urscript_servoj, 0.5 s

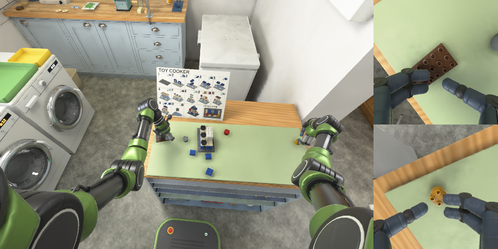R joints 36 38 44 17 -45 152, 632 -589 51, -1 0 -100, -96 28 1, 22, tips 0 -20 130, 12 19 130, -12 19 131. L joints 2 24 65 35 -108 64, 578 176 37, 0 0 -100, -49 -87 0, 19, tips 0 18 130, 12 -17 130, -12 -18 131. Torso joints 770. Base. Camera 107 5 884, 56 5 -83, 9 -100 0
servoj([0.6237, 0.6634, 0.7719, 0.3021, -0.7931, 2.6610]) # right
rq_move(211) # right
set_thumb([0.000, -0.020, 0.130]) # right
set_index([0.012, 0.019, 0.130]) # right
set_middle([-0.012, 0.019, 0.131]) # right
servoj([0.0346, 0.4195, 1.1338, 0.6188, -1.8921, 1.1207]) # left
rq_move(218) # left
set_thumb([0.000, 0.018, 0.130]) # left
set_index([0.012, -0.017, 0.130]) # left
set_middle([-0.012, -0.018, 0.131]) # left
set_torso([0.770])
set_base([0.000, 0.000, 0.0000])

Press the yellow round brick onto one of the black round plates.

rq_move(17) # right
set_thumb([0.000, -0.072, 0.146]) # right
set_index([0.012, 0.067, 0.148]) # right
set_middle([-0.012, 0.067, 0.148]) # right
rq_move(217) # left
set_thumb([0.000, 0.018, 0.129]) # left
